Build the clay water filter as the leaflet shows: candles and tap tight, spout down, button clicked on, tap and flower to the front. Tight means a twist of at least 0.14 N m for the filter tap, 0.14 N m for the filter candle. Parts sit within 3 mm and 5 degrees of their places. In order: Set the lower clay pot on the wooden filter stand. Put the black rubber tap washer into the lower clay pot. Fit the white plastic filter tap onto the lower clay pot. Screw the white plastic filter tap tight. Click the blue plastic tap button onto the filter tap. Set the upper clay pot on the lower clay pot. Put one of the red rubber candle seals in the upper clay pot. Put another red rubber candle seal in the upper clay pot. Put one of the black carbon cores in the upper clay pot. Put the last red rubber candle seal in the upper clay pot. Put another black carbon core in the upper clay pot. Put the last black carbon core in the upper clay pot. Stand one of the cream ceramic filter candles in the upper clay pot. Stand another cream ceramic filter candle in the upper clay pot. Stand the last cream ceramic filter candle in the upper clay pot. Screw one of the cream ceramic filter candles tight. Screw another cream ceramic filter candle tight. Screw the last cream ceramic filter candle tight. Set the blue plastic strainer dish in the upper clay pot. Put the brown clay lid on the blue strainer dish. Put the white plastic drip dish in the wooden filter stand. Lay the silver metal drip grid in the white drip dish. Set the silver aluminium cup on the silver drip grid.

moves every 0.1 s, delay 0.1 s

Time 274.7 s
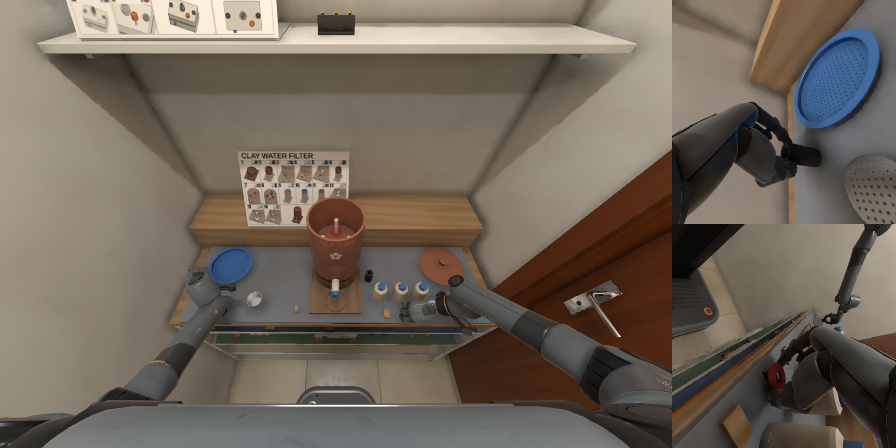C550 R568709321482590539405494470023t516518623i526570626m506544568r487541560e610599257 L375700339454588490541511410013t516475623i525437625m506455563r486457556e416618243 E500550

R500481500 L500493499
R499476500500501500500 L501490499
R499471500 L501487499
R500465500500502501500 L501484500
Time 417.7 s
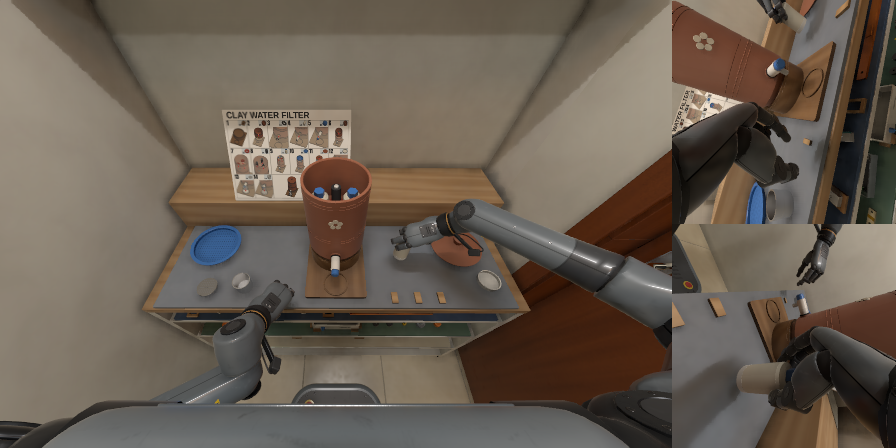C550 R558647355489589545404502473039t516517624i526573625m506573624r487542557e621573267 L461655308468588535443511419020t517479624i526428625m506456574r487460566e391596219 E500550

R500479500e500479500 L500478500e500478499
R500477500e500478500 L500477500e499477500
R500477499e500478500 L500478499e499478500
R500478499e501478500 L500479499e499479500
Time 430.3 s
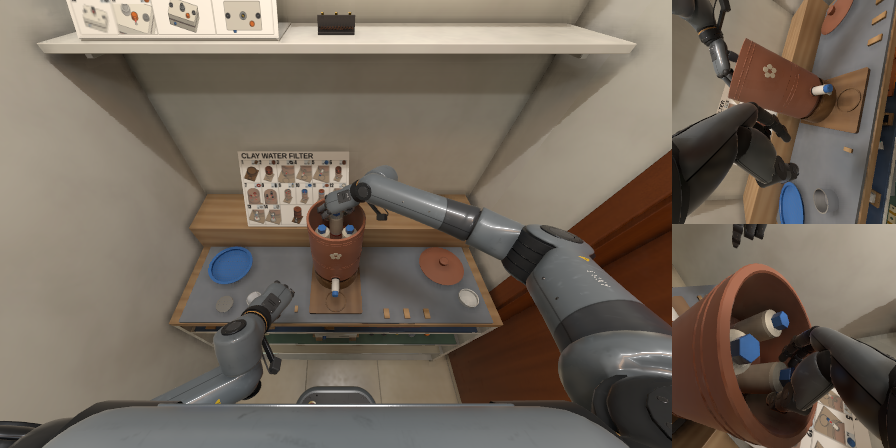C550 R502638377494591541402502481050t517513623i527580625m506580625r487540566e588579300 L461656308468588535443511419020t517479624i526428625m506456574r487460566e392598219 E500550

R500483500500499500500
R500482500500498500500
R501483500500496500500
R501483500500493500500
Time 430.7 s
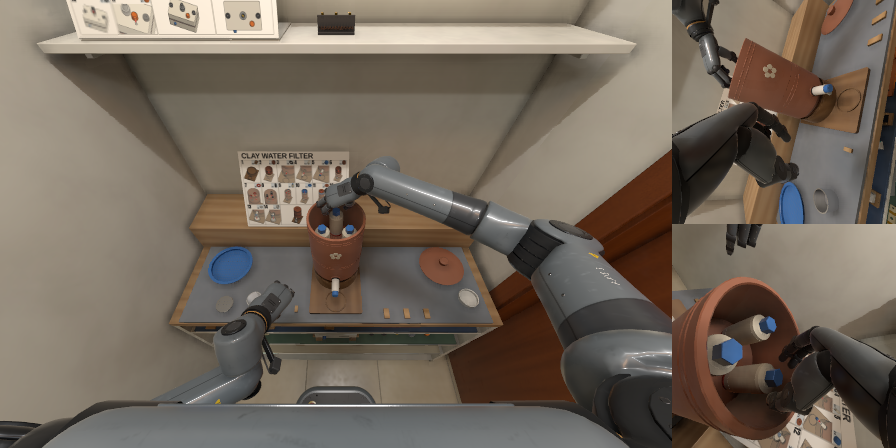C550 R501631377493591541402502479050t517513623i527580625m506580625r487540566e589577300 L461656308468588535443511419020t517479624i526428625m506456574r487460566e392598219 E500550

R501484500501490501500
R501486501502488501500
R501490501502486501500
R500491501502485501500
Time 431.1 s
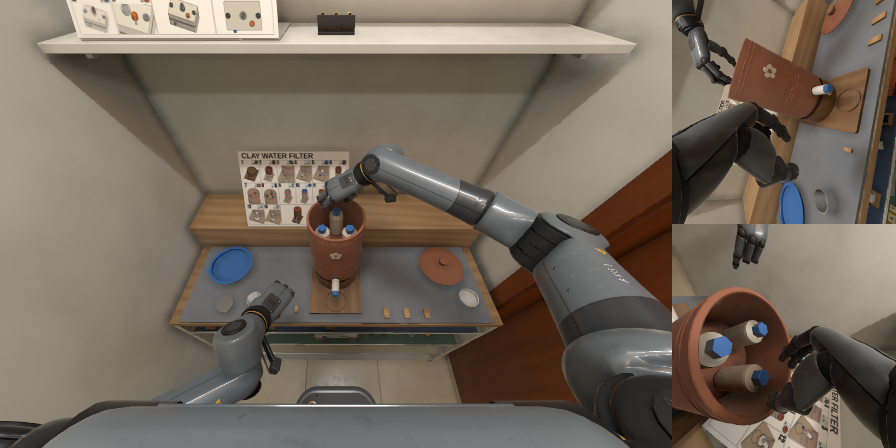C550 R502624377485590541407501463050t517513623i527580625m506580625r487540566e587575302 L461656308468588535443511419020t517479624i526428625m506456574r487460566e392598219 E500550

R500492501501485501500
R500492501501485501500e490494507
R500493501502487501500e491494506
R500495500501489501500e492496504
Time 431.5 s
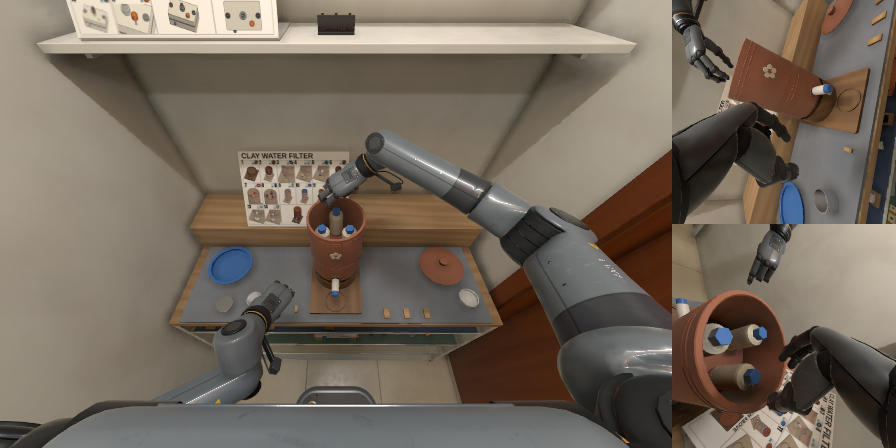C550 R502620378474588539418501443050t517513623i527580625m506580625r487540566e584573304 L461656308468588535443511419020t517479624i526428625m506456574r487460566e392598219 E500550

R501497500500493501500
R501499500500496500500
R500499500
hold
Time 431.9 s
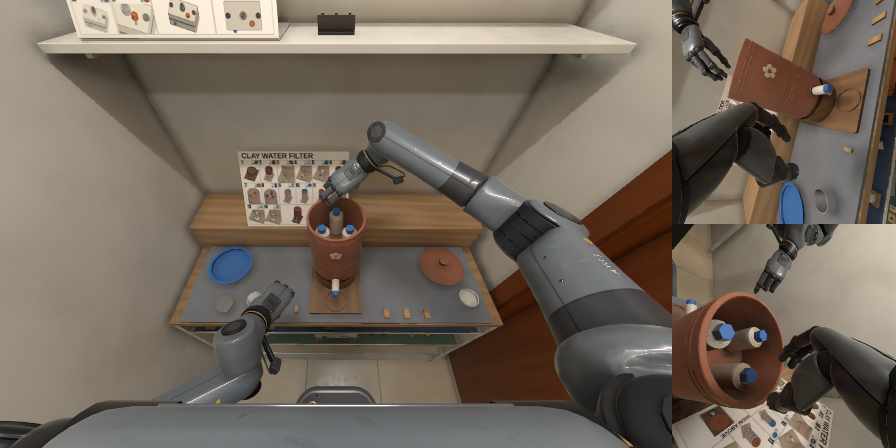C550 R501619378469588537424501435050t517513623i527580625m506580625r487540566e582572305 L461656308468588535443511419020t517479624i526428625m506456574r487460566e392598219 E500550

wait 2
Rt499497501i500504501m500496498
Rt500489501i501512501m500479488
Rt500481500i502520500m500467470
Rt501479498i502519498m500471461
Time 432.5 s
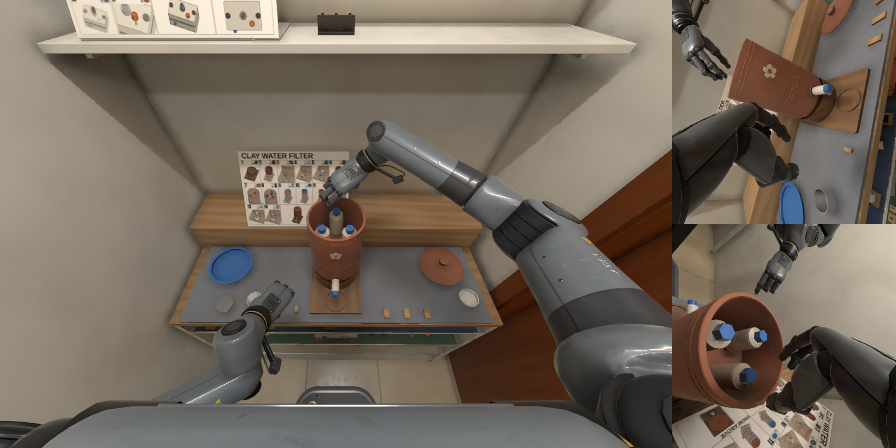C550 R501619378470588537424501435054t517507624i527588626m506566618r487540566e582572305 L461656308468588535443511419020t517479624i526428625m506456574r487460566e392598219 E500550

Rt500484497i501513498m500485467
Rt500491498m500496480
Rm500499491
Rm500500495
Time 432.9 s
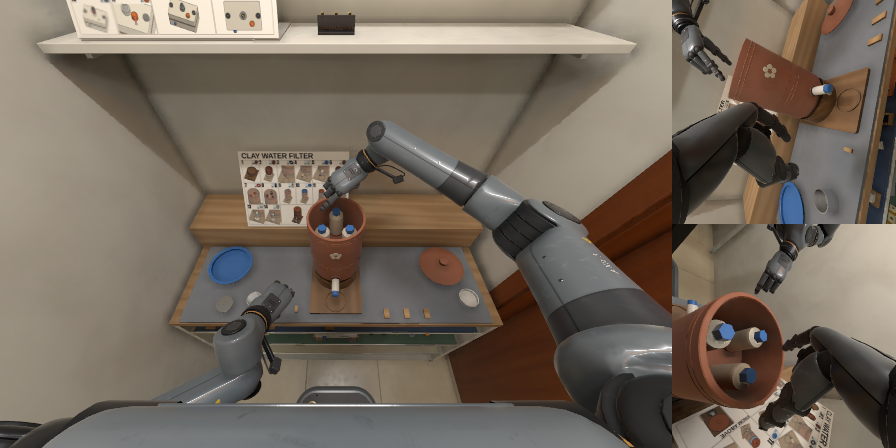C550 R501619378470588537424501435070t517488622i529605624m506544578r487540566e582572305 L461656308468588535443511419020t517479624i526428625m506456574r487460566e392598219 E500550

hold
Rm500500499
Rt500505501i500496501m500500499r500500499
R500500500t500502501i500498501m500499500r500500501
R500501500t500503501i500496501
R500501500500499500500t500507502i500495502r500499500
R500502500t500515503i499488503m500500498r500500497
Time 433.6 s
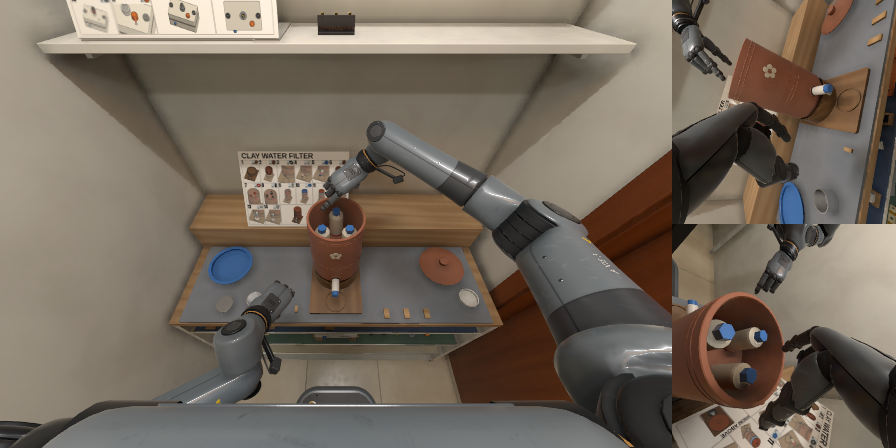C550 R501620378469588537424501435066t517490623i529601625m506543575r487540567e581572305 L461656308468588535443511419020t517479624i526428625m506456574r487460566e392598219 E500550

R499502500t500507500i500496500m500501500r500500499
R500503500500500501500t500507499i499493499r500500501
Rt500505498i500496498m500500501
R501502500t500509499i500493499r500500501
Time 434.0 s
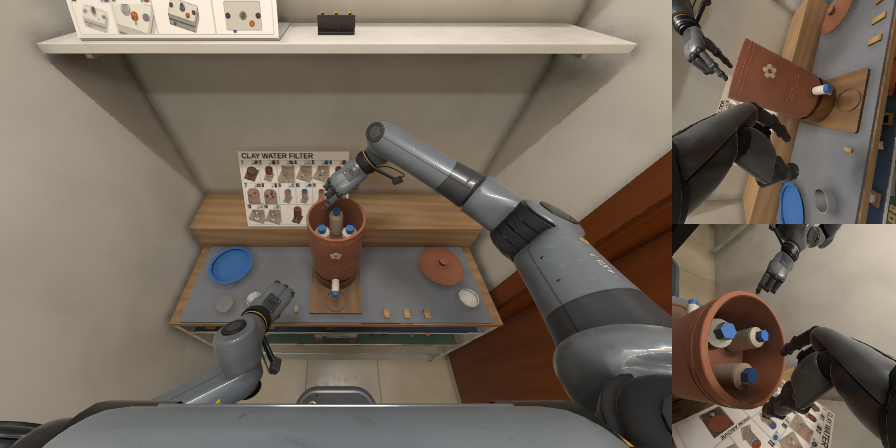C550 R501621378468588537425500434049t517502624i528592626m506544575r487540566e581573305 L461656308468588535443511419020t517479624i526428625m506456574r487460566e392598219 E500550

R500503499499499500500t500512500i499490500
R500503499t500512500i499488500
R500503500t500511500i499489500
R500505500500499500500t500508500i499489500
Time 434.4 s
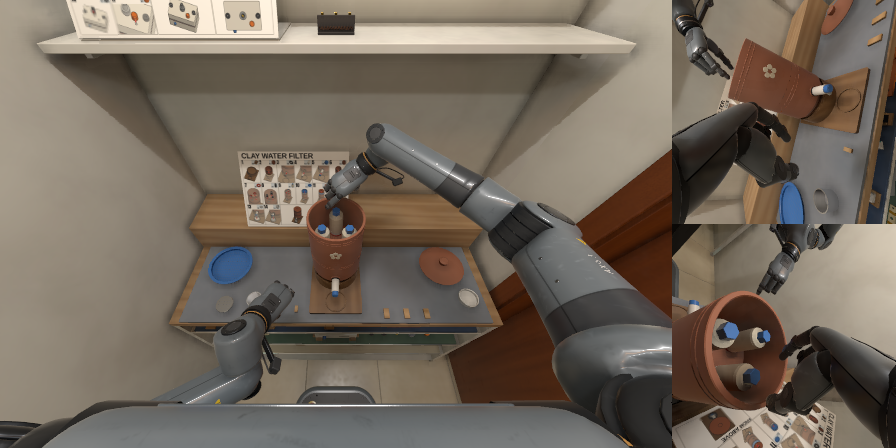C550 R501622378468588536425500434030t517515624i527580625m506544575r487540567e580573305 L461656308468588535443511419020t517479624i526428625m506456574r487460566e392598219 E500550

R500507499500498500500t500507500i500494500
R500509499500498500500i500494500
R500510500500497500500t500501500
R500511500500497500500
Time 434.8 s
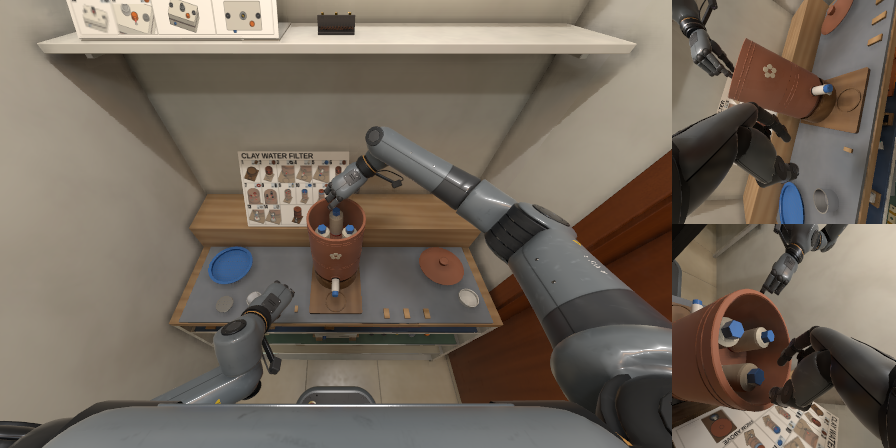C550 R501625377467588535427500432018t517523624i526571625m506544575r487540567e578575306 L461656308468588535443511419020t517479624i526428625m506456574r487460566e392598219 E500550

R500511500500498500500t500505499i499492498m500500499r500500499
R501511500500498500500t500501500i500498500m500501500r500501500
R501510500500498500500i500501500m500500501r500501500
R500509500m500500501r500500501
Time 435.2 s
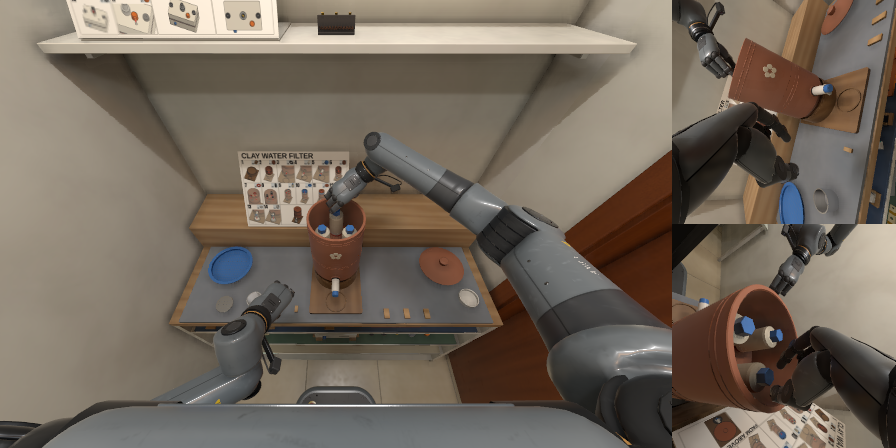C550 R501630378465588533430499429014t517525623i525566625m506544574r487541566e576576306 L461656308468588535443511419020t517479624i526428625m506456574r487460566e392598219 E500550

R499508500
R500507500r500499500
R500505500
R500503500
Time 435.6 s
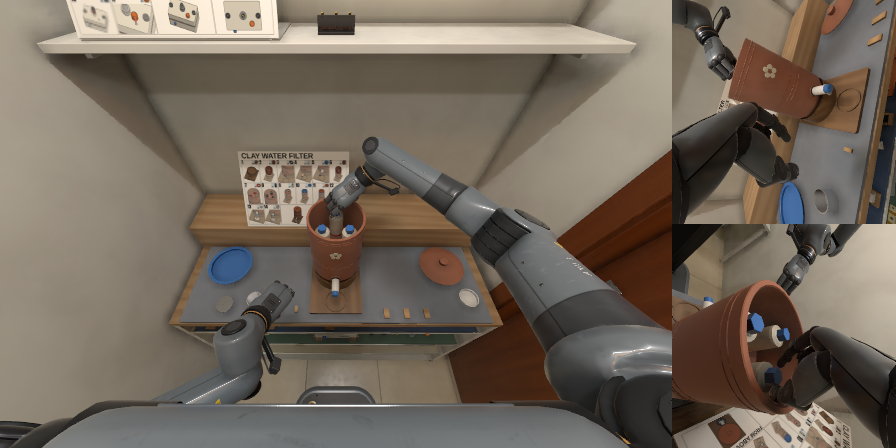C550 R501634378465588533430499429016t517523624i525569625m506544575r487540567e574577306 L461656308468588535443511419020t517479624i526428625m506456574r487460566e392598219 E500550

hold
R500501499
hold
R500500500
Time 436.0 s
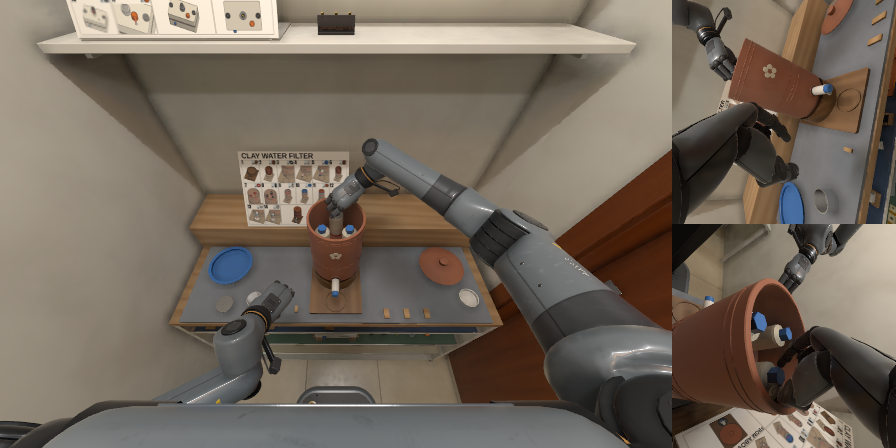C550 R501634377465588533430499429016t517523624i525569625m506544575r487540567e574578305 L461656308468588535443511419020t517479624i526428625m506456574r487460566e392598219 E500550

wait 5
R499500500
hold
hold
Rt500503500i500497500
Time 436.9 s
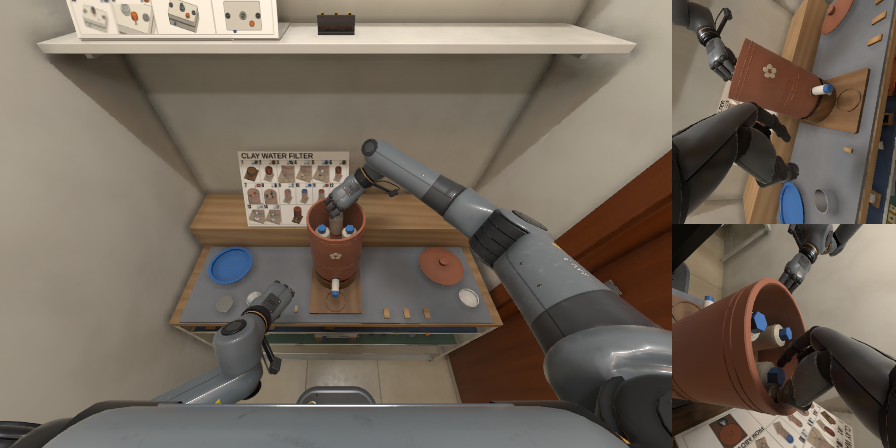C550 R501634378465588533430499429017t517523624i525569625m506544575r487540567e574578305 L461656308468588535443511419020t517479624i526428625m506456574r487460566e392598219 E500550

Rt500505500i500495500
Rt500501500
Ri500495500
Rt500504499i500497499
Rt501511498i500492498m500500498r500501498
Rt501517496i499488495m500500497r500500497
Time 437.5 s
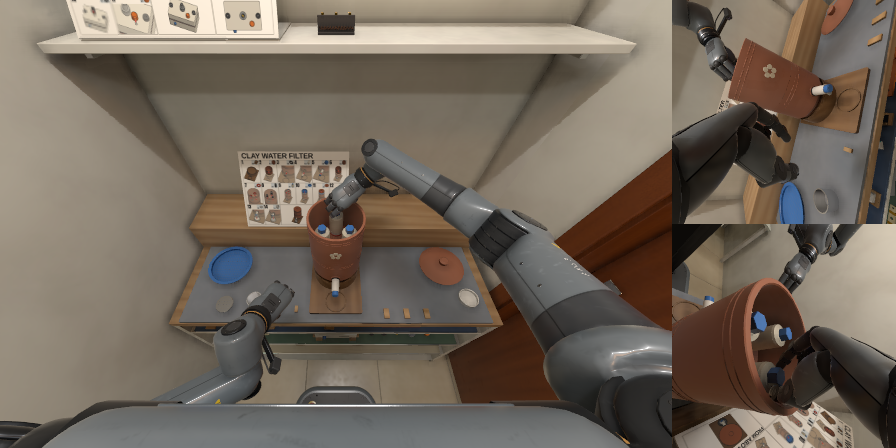C550 R501634378465588533430499429013t517525624i525564625m506544575r487540566e574578306 L461656308468588535443511419020t517479624i526428625m506456574r487460566e392598219 E500550

Rt502518496i499486495
Ri499486495m500500497r500500497
Rm500500497r500500497
Rm500500497r500500497
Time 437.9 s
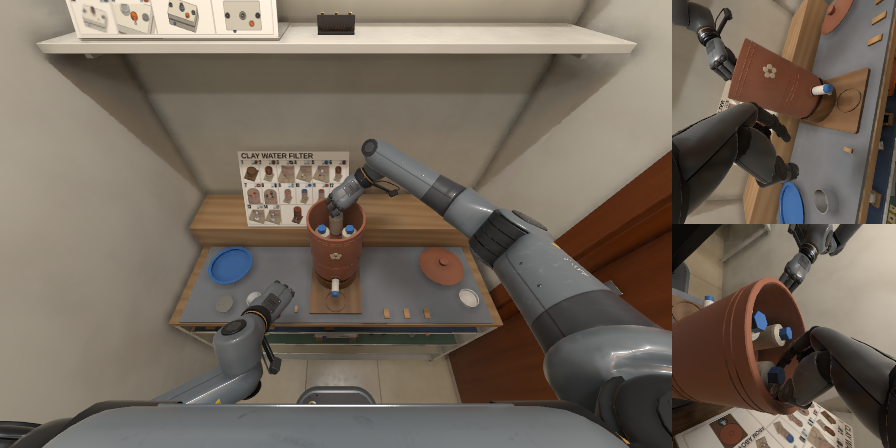C550 R501635378465588533430499429011t516526624i525563624m506544571r487540562e574578305 L461656308468588535443511419020t517479624i526428625m506456574r487460566e392598219 E500550

Rm500500497r500500497
R500500499500502500500
R500500499500505500500m500500497r500501497
R499500499500509500500
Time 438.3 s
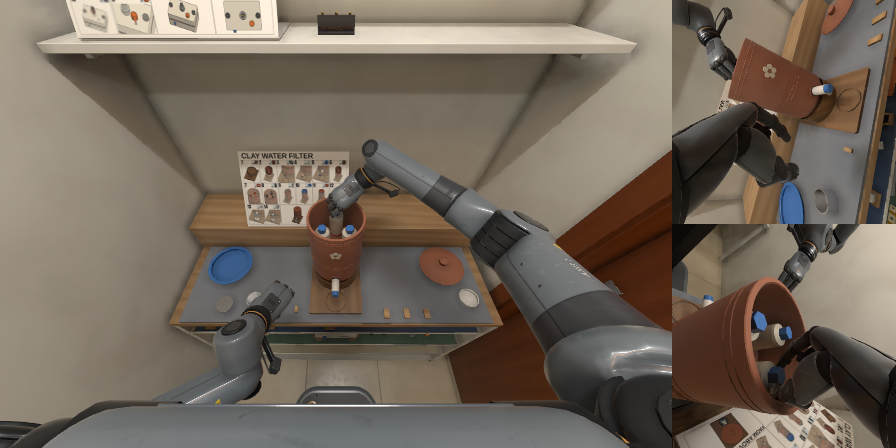C550 R501635378467588534427499431011t516526624i525563624m506544568r487541559e575578305 L461656308468588535443511419020t517479624i526428625m506456574r487460566e392598219 E500550

R499500499500513500500m500500497r500501498e516501494
R499500499500515500500
R499500499500517500500
R499500499500517500500t505517496m500501498r500501499
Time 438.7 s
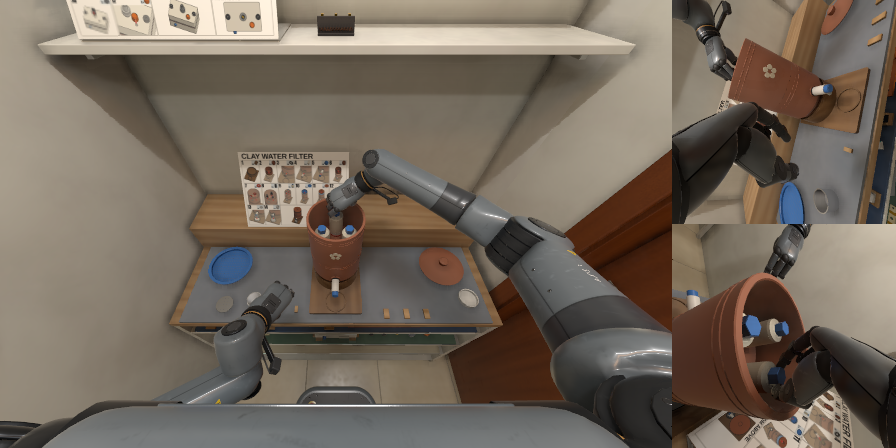C550 R501635378475588540414499449010t515526624i525562624m506544565r487542557e583579302 L461657308468588535443511419020t517479624i526428625m506456574r487460566e392598219 E500550

R499500499501517500500
R499500499501518500500
R499500499500518500500
R499500499500517500500
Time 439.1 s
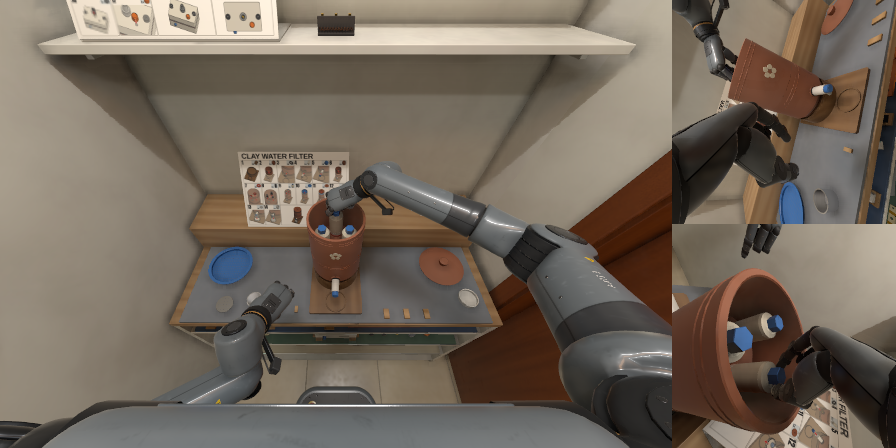C550 R501635377487588546403499474010t515527624i525562624m506545563r486542556e589580299 L461657308468588535443511419020t517479624i526428625m506456574r487460566e392598219 E500550

R498500499500517500500e507500496
R498500499500518500500e505503496
R498500499501518500500
R498500499501517500500
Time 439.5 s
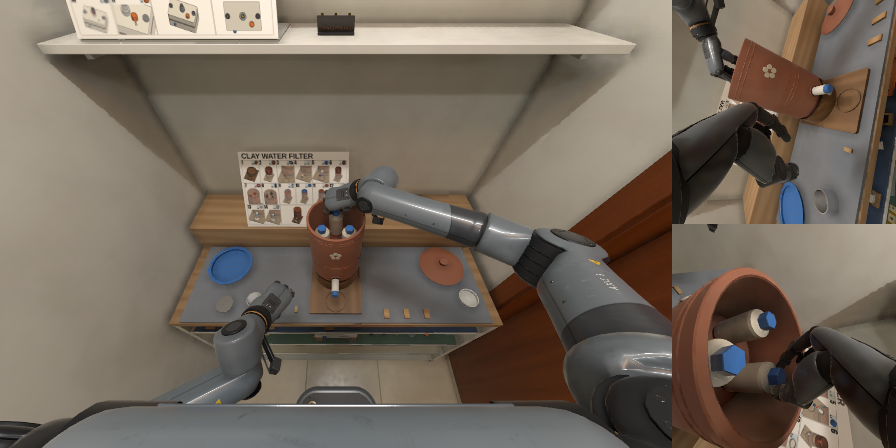C550 R501635377500588548400499501010t515527624i525562624m506545563r486542556e591581297 L461656308468588535443511419020t517479624i526428625m506456574r487460566e392598219 E500550

R498500500500517500500
R498500500500518499500
R498500500500518499500
R498500500501518500500
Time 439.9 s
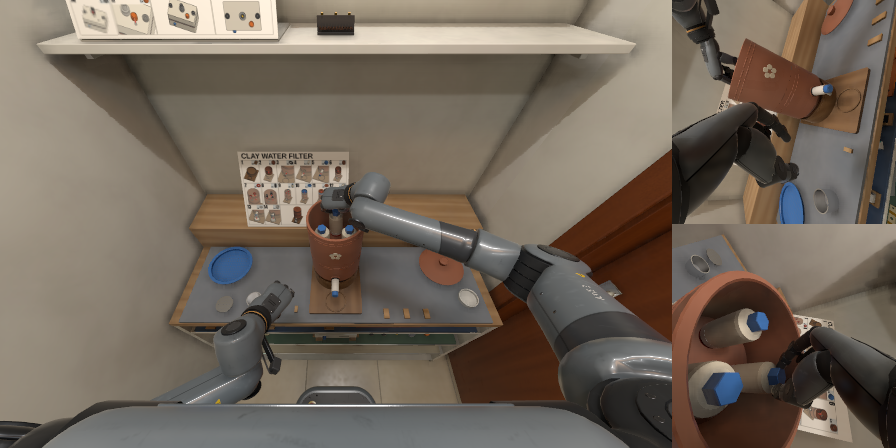C550 R501635377512588545404499527010t515527624i525562624m506545563r486542556e588589294 L461656308468588535443511419020t517479624i526428625m506456574r487460566e391598219 E500550

R498500500501518500500
R498499500500516499500t506517495
R498500500500514499500
R498500500500511499500
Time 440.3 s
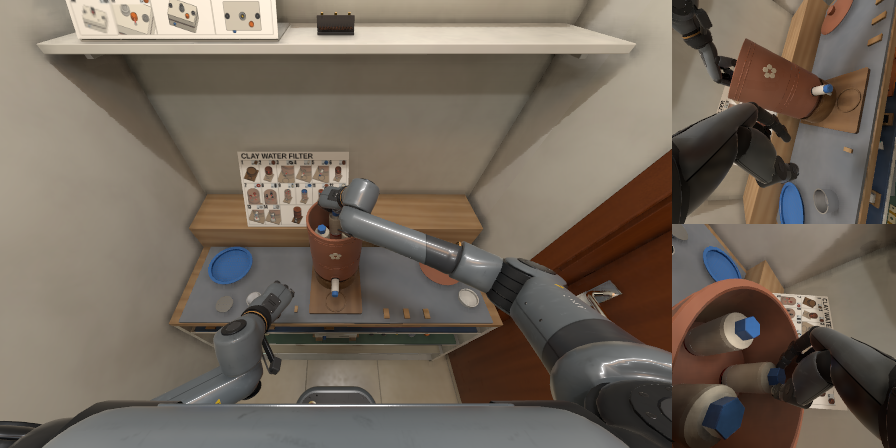C550 R501635377523588542413499549010t515527624i525562624m506545563r486542556e582595292 L461656308468588535443511419020t517479624i526428625m506456574r487460566e391598219 E500550

R498499499500507499500
R498499499500504499500
hold
hold
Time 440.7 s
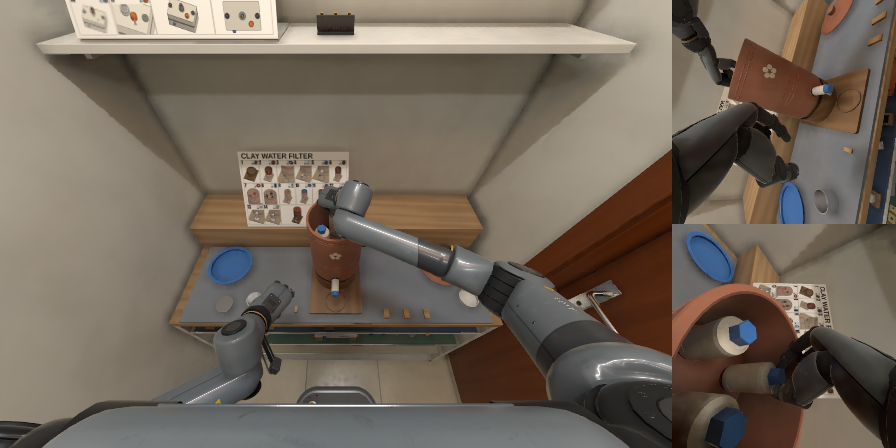C550 R501635377526588540417500555010t515527624i525562624m506545563r486542556e580596291 L461656308468588535443511419020t517479624i526428625m506456574r487460566e391598219 E500550

Rt505513497i499491497
Rt502504499i500497499
Rt500499500i500501500
Rt500499500i500501500
Rt500499500i500502500
R500500500t500499500i500503500
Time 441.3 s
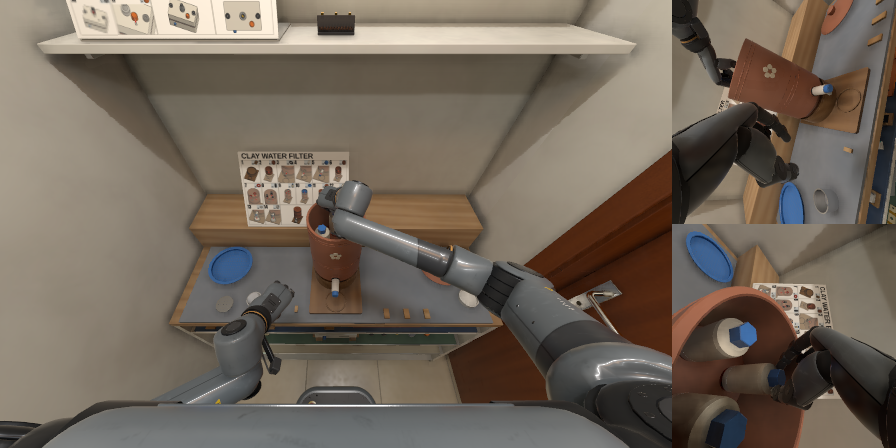C550 R500635377526588540417500555014t515524624i525563624m506545563r486542556e580597292 L461656308468588535443511419020t517479624i526428625m506456574r487460566e392598219 E500550

Rt500498500
hold
R501500501500499500500
R501500500500497500500i500501500m500499503r500499502
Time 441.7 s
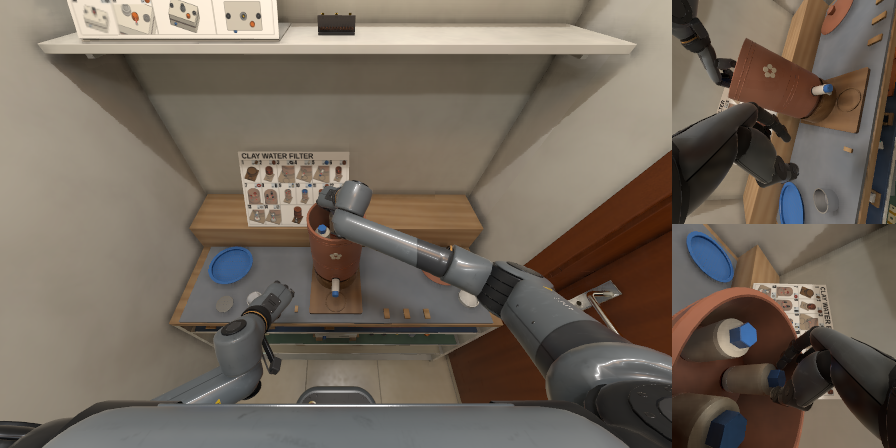C550 R500635377526588540416500555017t515522624i525566624m506545563r486542556e580596292 L461656308468588535443511419020t517479624i526428625m506456574r487460566e392598219 E500550

R501500500500495500500t501501500i500502501m500499507r500499505
R501500499500491500500i500503501m500498507r500499505
R501500499500488500500m500500507r500499506
R501500500500485501500t501501500r500499505
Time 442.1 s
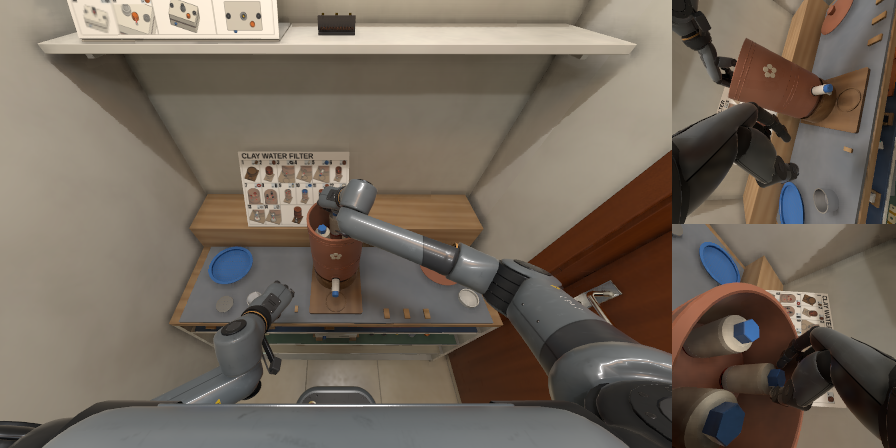C550 R501635377521588543410500543017t516522624i525568625m506543571r487541562e584594292 L461656308468588535443511419020t517479624i526428625m506456574r487460566e392598219 E500550

R501500500500483501500
R501500500500483500500m500500501
R501500500500483500500
R501500500500482500500
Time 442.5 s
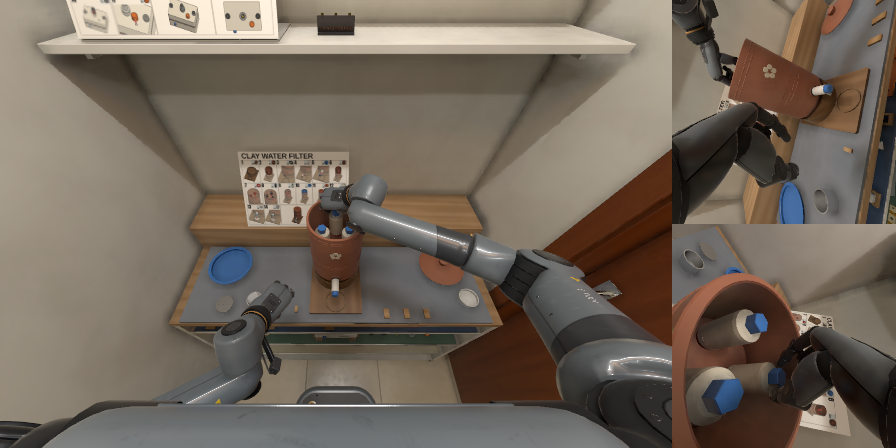C550 R501635377509588547402500519017t517522624i525569625m506544573r487540565e589587294 L461656308468588535443511419020t517479624i526428625m506456574r487460566e392598219 E500550

R501501500499482500500
R501500500499483500500
R502500500500483500500
R502500500500482500500m500500501
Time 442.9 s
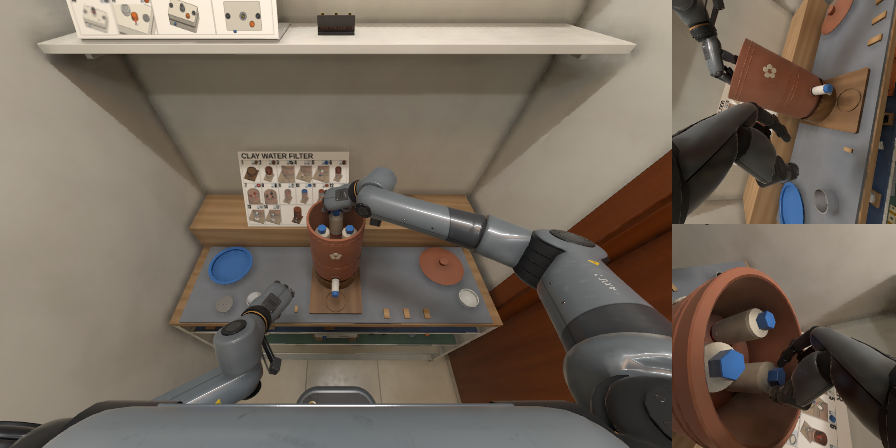C550 R501635377496588548400500492017t517523624i525569625m506544573r487540565e591579298 L461656308468588535443511419020t517479624i526428625m506456574r487460566e392598219 E500550

R501500500499482500500r500500501
R500499500499483500500
R500500499499483500500m500500501e490497506
R500499500500482500500e488498507
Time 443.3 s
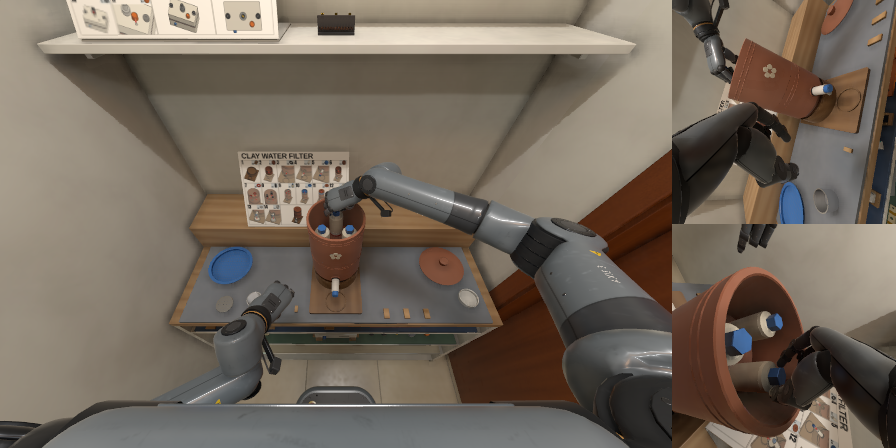C550 R501635377483588545406500466016t517523624i525569625m506544574r487540566e588576301 L461657308468588535443511419020t517479624i526428625m506456574r487460566e392598219 E500550

R501499500500482500500e486500507
R501501500499482500500
R501500501500483500500
R501500500500484500500
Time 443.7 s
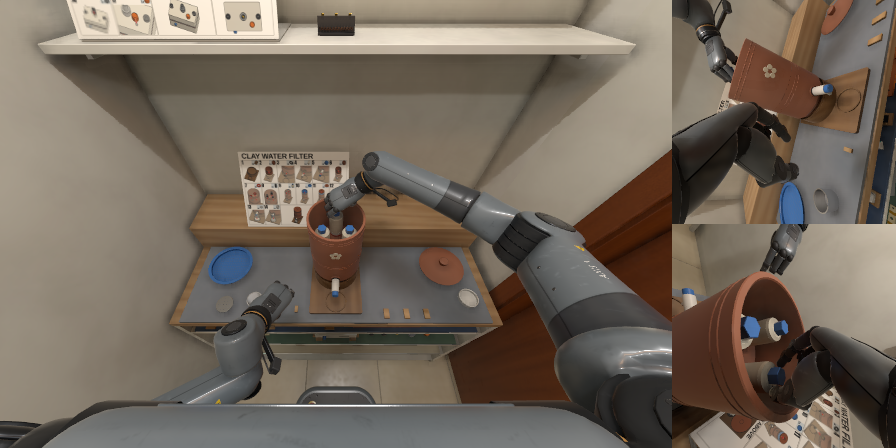C550 R501635378471588539419499442016t517523624i525569625m506544575r487540566e581577304 L461657308468588535443511419020t517479624i526428625m506456574r487460566e392598219 E500550

R501500500500486500500
R500499500500490500500
R500499500500493500500
hold
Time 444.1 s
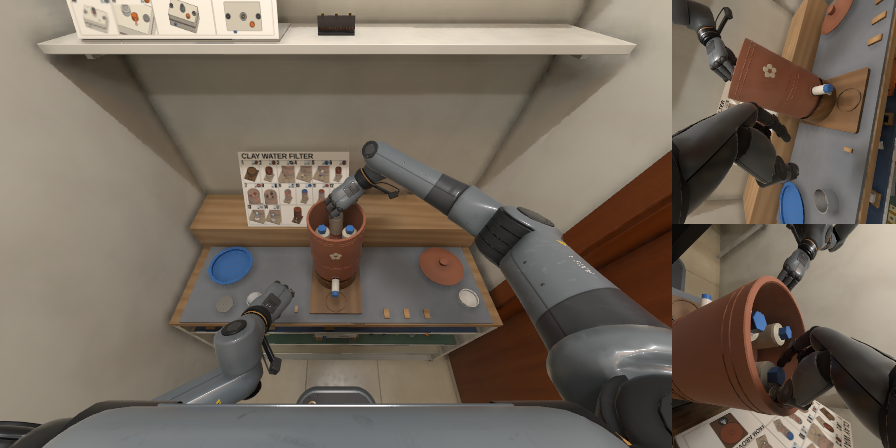C550 R501635378465587534430499429016t517523624i525569625m506544575r487540566e575576306 L461657308468588535443511419020t517479624i526428625m506456574r487460566e392598219 E500550

hold
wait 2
Rt500504500i500497500
Rt500506500i499495500
Rt500501500i499494500
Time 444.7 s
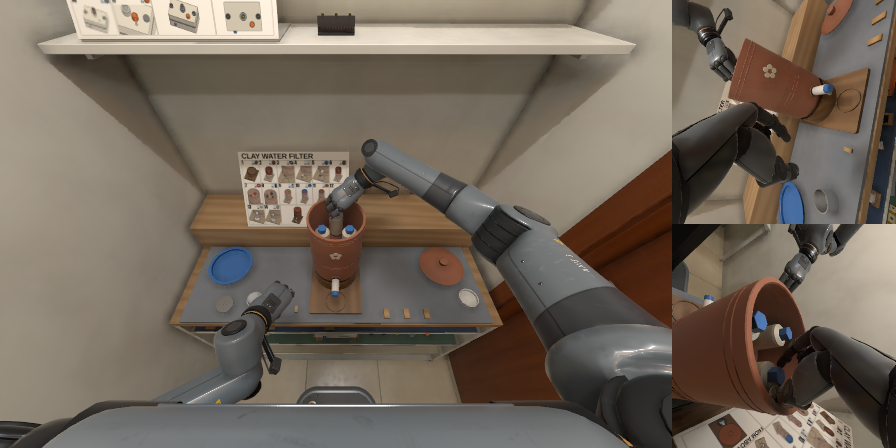C550 R501635378465587533430499429014t516525624i525566625m506544575r487540566e574576306 L461657308468588535443511419020t517479624i526428625m506456574r487460566e392598219 E500550

R500500499i499494500
Rt501507499i500495499
Rt502517496i499488496m500500497r500500498
Rt503526492i499481492r500500497
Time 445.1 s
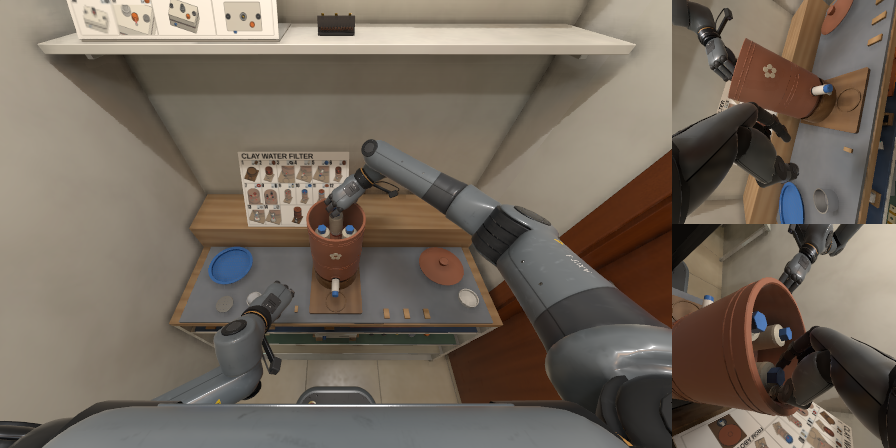C550 R501635378465587533430499429012t516525624i525563625m506544574r487540566e575576306 L461657308468588535443511419020t517479624i526428625m506456574r487460566e392598219 E500550

Rt503527491i498479490m500500497
Ri498478491m500500497r500500497
Rm500500497r500500497
Rm500500497
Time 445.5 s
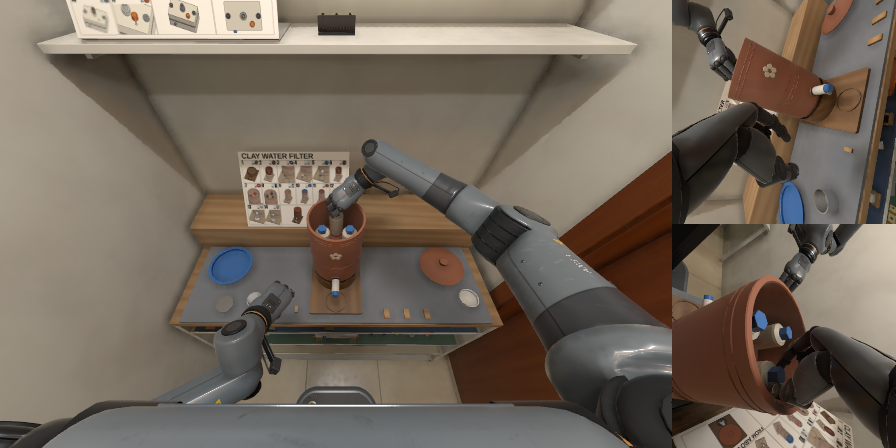C550 R501635378465588533430499429008t515528623i525562625m506544570r487540562e575576306 L461657308468588535443511419020t517479624i526428625m506456574r487460566e392598219 E500550

R500499499500502499500t505524492i498478491m500500497r500500497
R500499499500504499500
R500499499501507500500m500500497r500501497
R500499499501509500500
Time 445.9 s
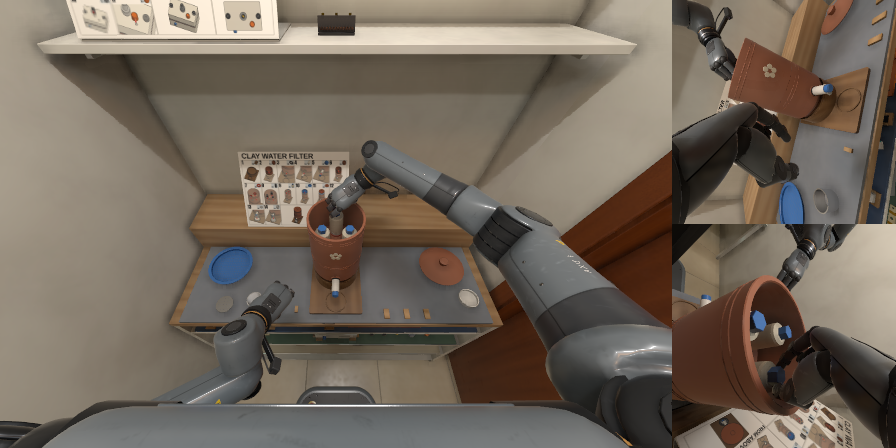C550 R501635378467588535426499433008t515528623i525562625m506544567r487541559e577576305 L461657308468588535443511419020t517479624i526428625m506456574r487460566e392598219 E500550

R500499499500511499500t506524492m500500497r500501498
R500500499500513499500e517498495
R500500498501514500500e518497494
R500499498501513500500m500501499r500501499
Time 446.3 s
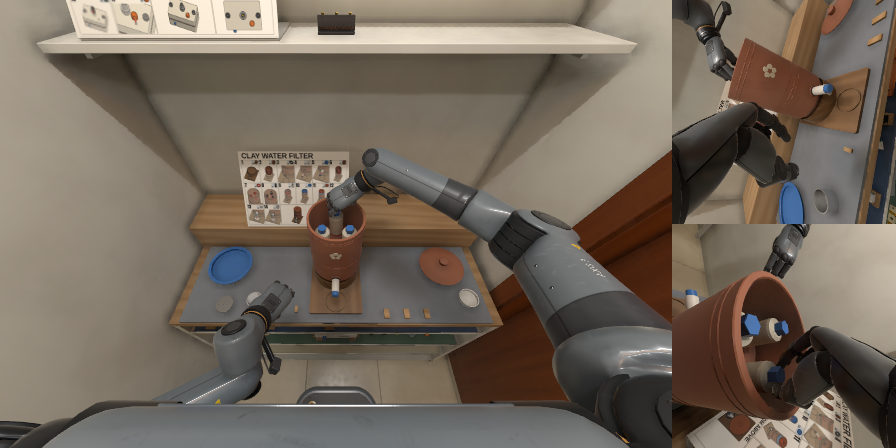C550 R501635378475588540414499448008t515528623i525562625m506544564r487542557e583576303 L461656308468588535443511419020t517479624i526428625m506456574r487460566e392598219 E500550

R500499498500512500500
R500499498500511500500
R500499498501508500500
R500499498501505500500
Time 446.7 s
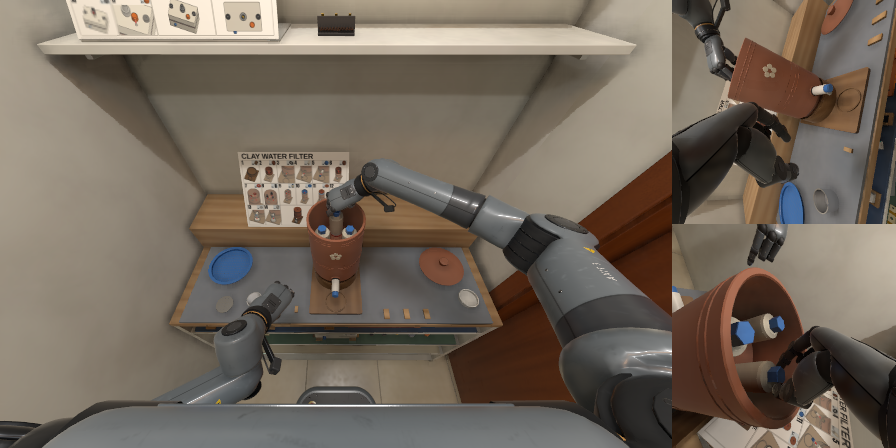C550 R501635378481588544407499462009t515528623i525562625m506545563r486543556e587576301 L461657308468588535443511419020t517479624i526428625m506456574r487460566e392598219 E500550

hold
R500499498500501499500
hold
hold
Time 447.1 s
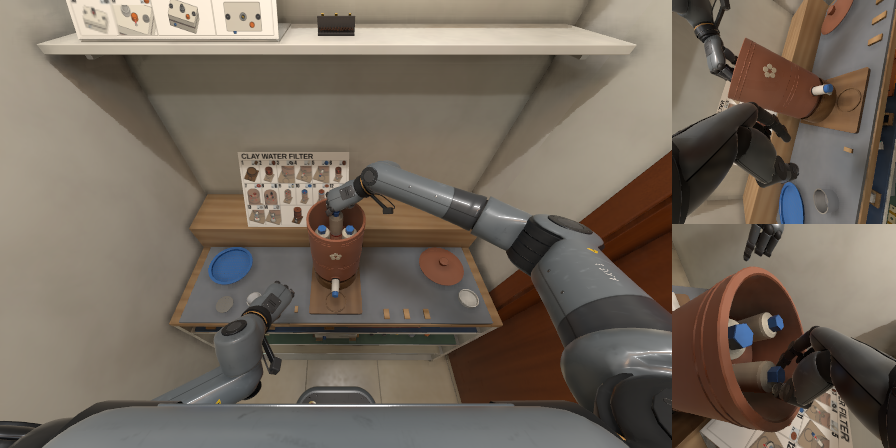C550 R501635377482588544406499465009t515528623i525562625m506545563r486543556e588576301 L461657308468588535443511419020t517479624i526428625m506456574r487460566e392598219 E500550

R500499498500503500500
R500500498500506499500
R500500498501509499500
R500500498501511499500
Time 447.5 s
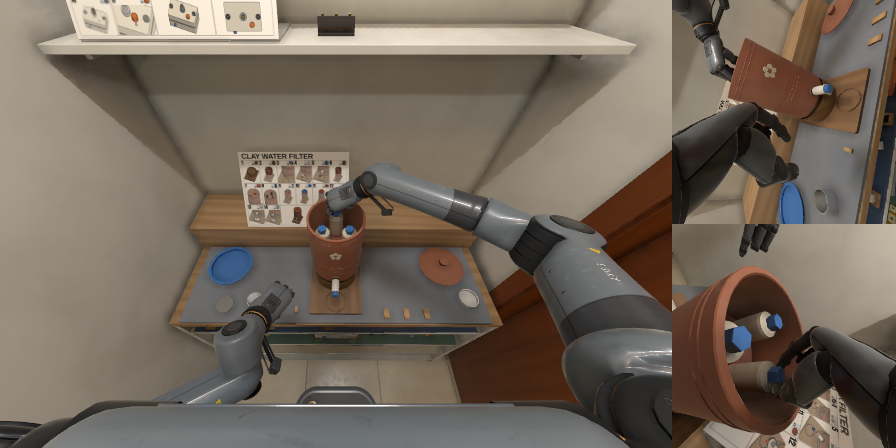C550 R501635378486588546404499473009t515528623i525562625m506545563r486543556e589575300 L461657308468588535443511419020t517479624i526428625m506456574r487460566e392598219 E500550

R500500498500514499500
R499500498500516500500
R499500498500517500500
R499500497500517499500t507524492e502509495
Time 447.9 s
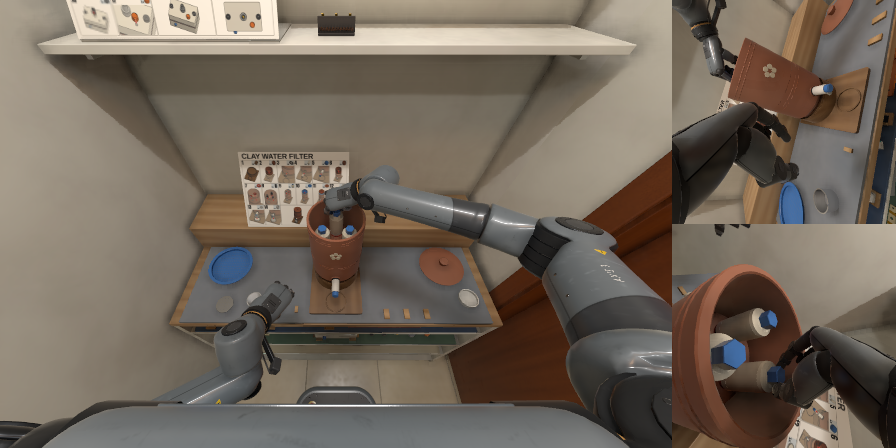C550 R501635378497588547400499495008t515528623i525562625m506545563r486543556e591576299 L461657308468588535443511419020t517479624i526428625m506456574r487460566e392598219 E500550

R498500497500517499500e499514494
R498500497500517500500e496519493
R498500497501517500500e494521493
R497500497501518499500
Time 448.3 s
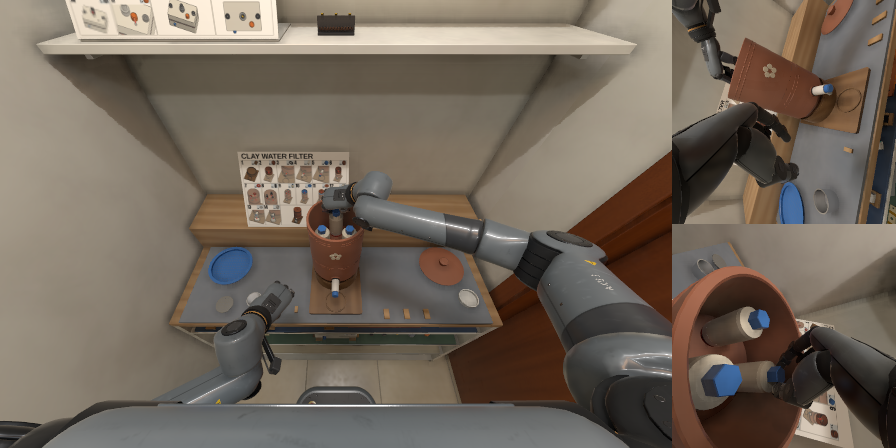C550 R501635377509588547402499521008t515528623i525562625m506545563r486543556e590583296 L461657308468588535443511419020t517479624i526428625m506456574r487460566e392598219 E500550

R497500497500518499500
R497499498500517500500
R497499498500515500500
R497499498500513499500
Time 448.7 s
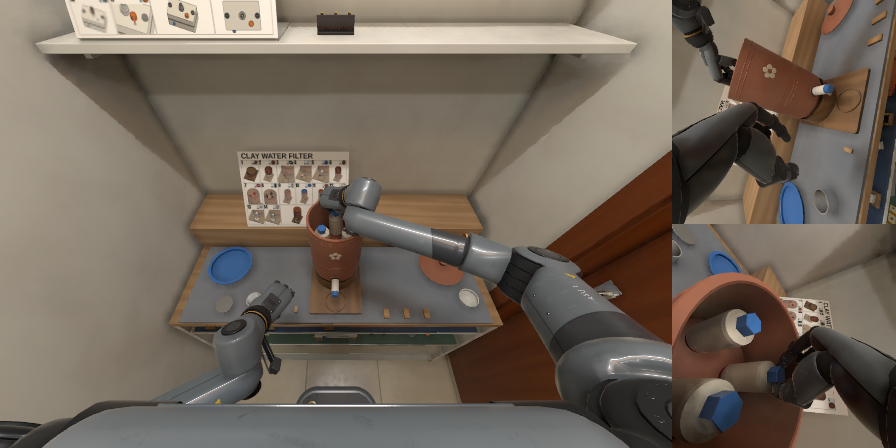C550 R501635377520588543411499545008t515528623i525562624m506545563r486543556e585590294 L461656308468588535443511419020t517479624i526428625m506456574r487460566e391598219 E500550

R497499497500510499500
R497500497500507500500
R497500497500504500500
hold
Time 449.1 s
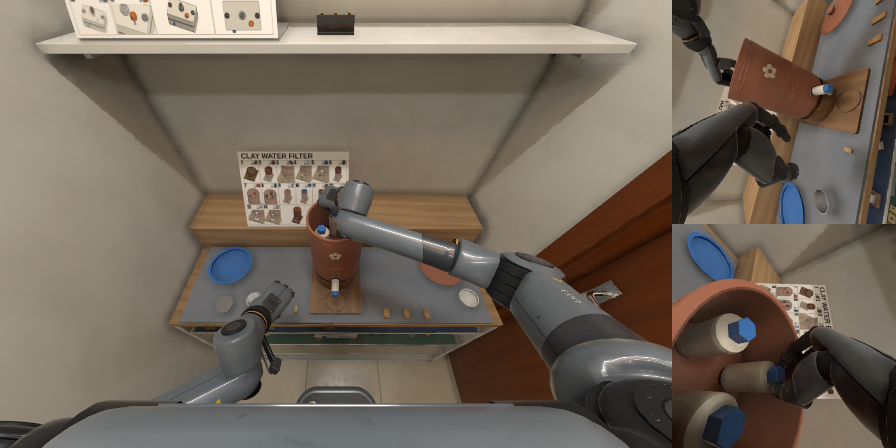C550 R501635377525588540416499555008t515528623i525562624m506545563r486543556e583592293 L461656308468588535443511419020t517479624i526428625m506456574r487460566e391598219 E500550

hold
Rt506518495i499483494
Rt502506499i500494498
Rt500499500i500501500
Rt500499500i500501500
Rt501499500i500502500
R498499498t501499500i500502500
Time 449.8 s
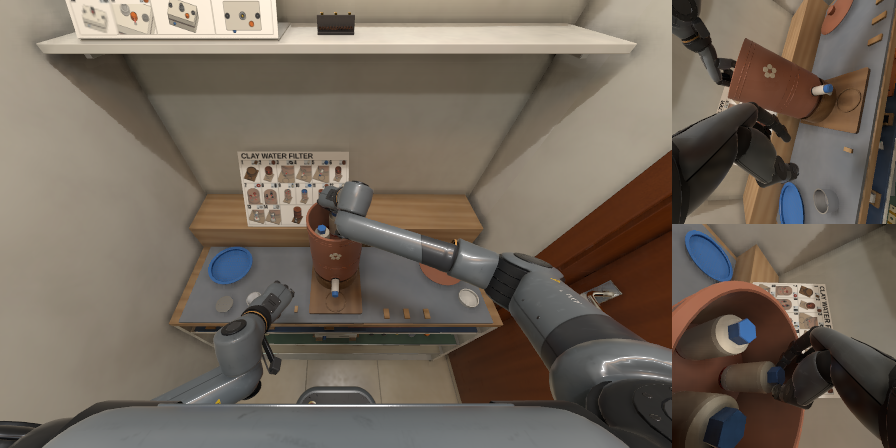C550 R501635377526588540417499555012t514526624i525564625m506545563r486543556e582593294 L461656308468588535443511419020t517479624i526428625m506456574r487460566e392598219 E500550

Rt501497500i500504500
Rt501497500
Rt502498499i500502500
hold
